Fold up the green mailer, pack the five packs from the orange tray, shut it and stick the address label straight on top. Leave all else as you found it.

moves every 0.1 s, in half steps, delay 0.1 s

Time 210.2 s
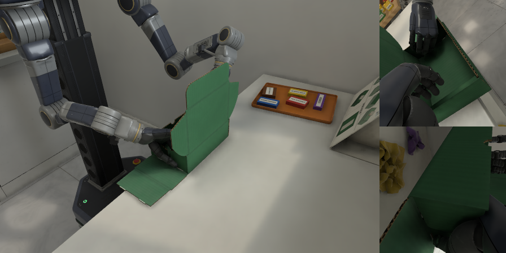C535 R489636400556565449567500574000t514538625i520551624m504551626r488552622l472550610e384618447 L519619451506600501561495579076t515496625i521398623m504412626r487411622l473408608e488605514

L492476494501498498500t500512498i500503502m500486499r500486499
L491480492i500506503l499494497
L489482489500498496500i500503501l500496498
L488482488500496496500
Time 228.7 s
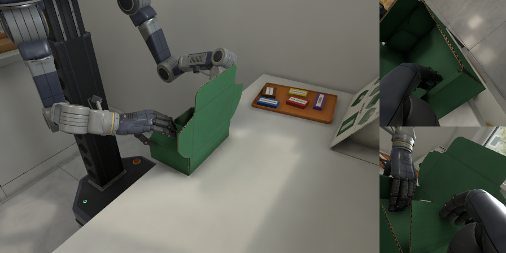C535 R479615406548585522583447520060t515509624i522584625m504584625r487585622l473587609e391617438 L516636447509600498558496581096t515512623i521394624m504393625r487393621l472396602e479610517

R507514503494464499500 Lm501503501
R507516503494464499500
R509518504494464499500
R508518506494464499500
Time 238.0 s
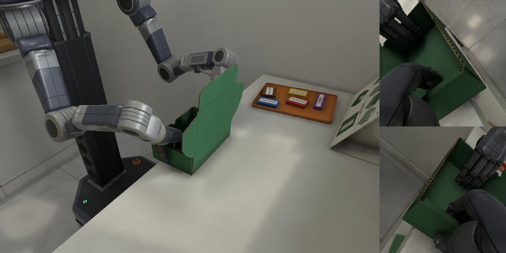C535 R485633403500600500555500584004t514539622i520558624m504558623r488560620l473559609e412605411 L518636448509600499558495581096t515512623i521394624m505396625r487393621l472396602e482609516

R548502510 L547508507m499500501
R549502508 L548508505
R549502508t502524489m501493497r500499500l500498499 L548508505
R548502510 L549508508m498499501
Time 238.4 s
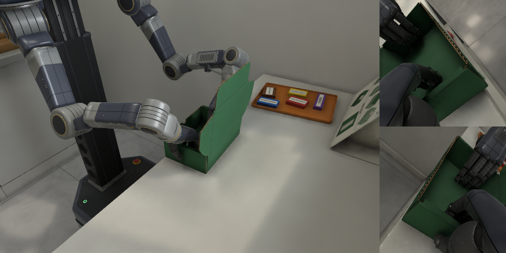C535 R495633404500600500555500584004t514539622i520557624m504558623r488560620l473559609e419600409 L528636449509600500559495581096t515512623i521394624m506395625r487393621l472396602e489605515

R548502510 L549508508
R548502510 L550506506m497499501
R548502510 L550506506
R548502510 L550506506m497500501
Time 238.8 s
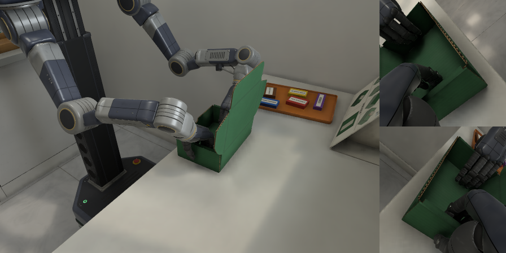C535 R505633405500600500555500584004t514539622i520557624m504558623r488560620l472558609e426595409 L539636450509600500559495581096t515512623i521394624m505394625r487393621l472396602e495600513

R546502509 L548506505m497500501
R547500507 L545508506
R549500508i500485494r500499500l499500500 L545508506m497501501
R546502509 L543510505
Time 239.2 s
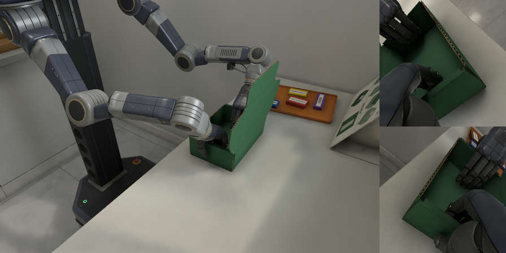C535 R515633406499600500555501584004t514539622i520557624m504558623r488560620l473557608e434587409 L549636451509600500559495581096t515512623i521394624m504393626r487393621l472396602e502593511

R531502509 L530510506
Rm500493496r500499500l501499500
R505502504 Lm498502501
L500510500
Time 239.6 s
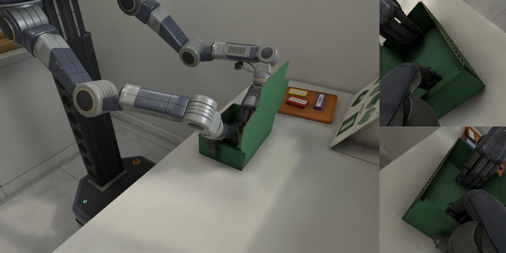C535 R520633406500600500555500584004t514539622i521557624m504558623r488558620l472557609e438584409 L554636451509600499559495581096t515512623i521394624m503393625r487393621l472396602e504590510

hold
Lm499502501
Lm499502501
hold
Lm499503500
Rt503524490r500499500l499500500
Lm499503501
hold
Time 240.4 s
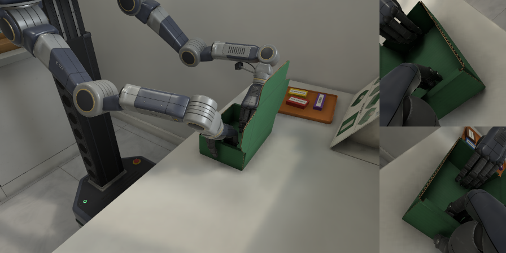C535 R520633406500600500555500584004t514539623i521557624m504558623r488558620l472557609e438584409 L554636451509600499559495581096t515512623i521394624m503394625r487393621l472396602e504590510

Lm500502502
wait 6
Lm500503501
hold
hold
hold
Rt502523490m501492496r500498499l501500500
hold
Lm500502502
hold
hold
Rt501512496i500493498m500496498r500499500
Rt500501500i500499500m500499500r500500501
Rt500499500i500502500m500502500r500502500l500502500
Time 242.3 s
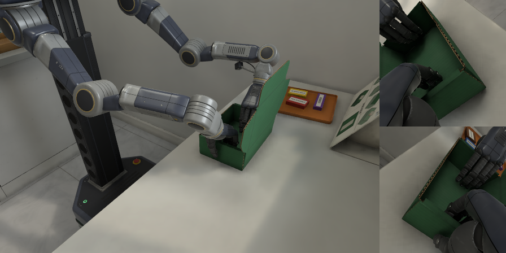C535 R520633406500600500555500584004t515538623i521558625m505558623r488558620l473557609e438584409 L554636451509600499558495581096t515512623i521394624m504393626r487393621l472396602e504590510

Rt500498500i500503500m500503500r500503500l500503500
Rt500497500i500504500m500504500r500505500l500505500 Lm500503501
Rt500493500i500506500m500506501r500505500l500508500
Rt501492500r500505501l500508500
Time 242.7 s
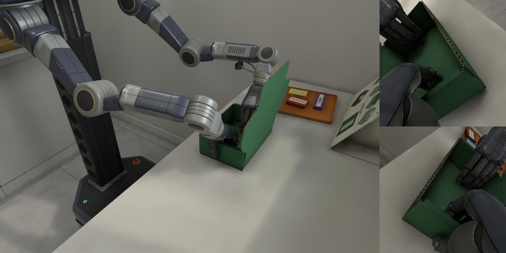C535 R520633407500600500555500584012t514534624i521561625m505561623r488562621l473561609e438584409 L554636451509600499558495581096t515512623i521394624m504393626r487393621l472396602e504590510

Rm500503502
Rt501497501i500502501m500502502r500503501
Rt500499501
hold
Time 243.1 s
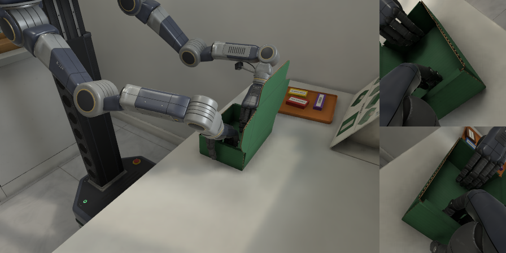C535 R520633407500600500555500584024t515527625i521566626m504566625r488567621l473568609e438584409 L554636451509600499558495581096t515512623i521394624m504393625r487393621l472396602e504590510

hold
Lm500503500
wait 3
Lm500503502
R497500501
hold
hold
R498500499
hold
Lm500504502
R497486501
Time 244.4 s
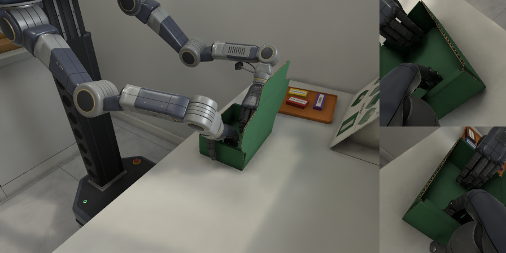C535 R520633407500600500555500584024t515527625i521566626m504566625r488567621l473568609e438584409 L554636451509600499558495581096t515512623i521394624m504393625r487393621l472396602e504590510

R497460501
R498440499500498500500
R499432497
R498442490496500500500
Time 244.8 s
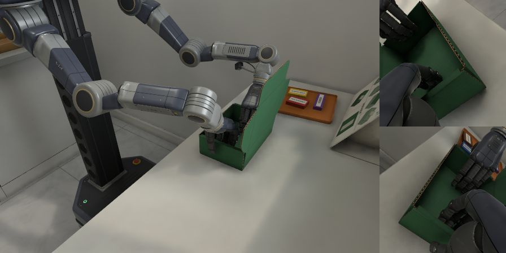C535 R520624406500600500554500584024t515527625i521566626m504566625r488567621l473568609e438582408 L554636451509600499558495581096t515512623i521394624m504394625r487393621l472396602e504590510

R494458478490506498500
R493482475490508498500
R496506485494504499500
R498518495
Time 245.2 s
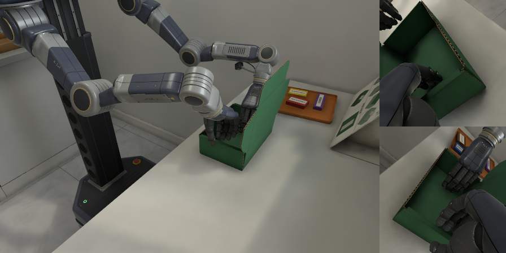C535 R519617402501600494557504582024t515527625i521566626m504566625r488567621l473568609e437582406 L554636451509600499558495581096t515512623i521394624m504394625r487393621l472396602e504590510

R496520498
R496522498
R495528496 Lm500504501
R496532494
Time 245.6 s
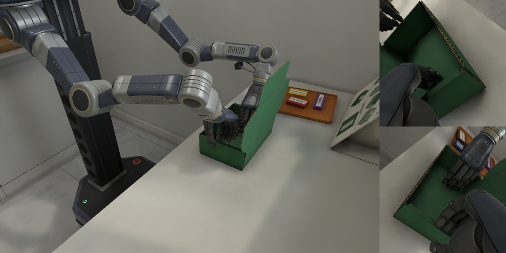C535 R520618402503600494557504582023t515527625i521564625m504566625r488567621l473568609e437582406 L554636451509600499558495581096t515512623i521394624m503393626r487393621l472396602e504590510

R494532493497502503500i501503501
R494530493i501504501m499501500
hold
Ri500504502
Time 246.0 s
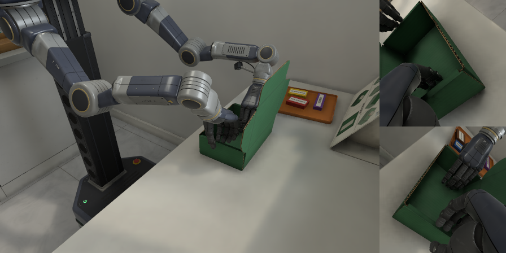C535 R520619402503600494558503582023t515527625i521565624m504566625r488567621l473568609e437583407 L554636451509600499558495581096t515512623i521394624m503393625r487393621l472396602e504590510

Ri500504502
Ri500505503 Lm501504501
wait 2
Ri500506502
hold
R493524495i500507502 L499500502
R488496497498506506500 L501462503m502504501
